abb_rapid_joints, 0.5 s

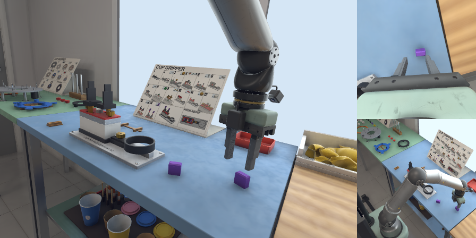R joints 20 29 1 101 0 50 0, 527 -171 62, 0 0 -100, -33 -94 0, 48. Torso joints 475. Base. Camera 114 -286 246, 79 56 -25, 59 -80 8
MoveAbsJ [20.0,29.1,0.8,101.3,-0.3,49.7,0.1], vmax, fine, tool0;
g_MoveTo 48.2;
Set_torso [475.3];
Set_base [0.0,0.0,0.0];

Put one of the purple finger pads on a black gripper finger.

MoveAbsJ [21.7,30.6,1.1,99.9,-0.5,49.6,-3.3], vmax, fine, tool0;
Set_base [0.0,0.2,0.0];
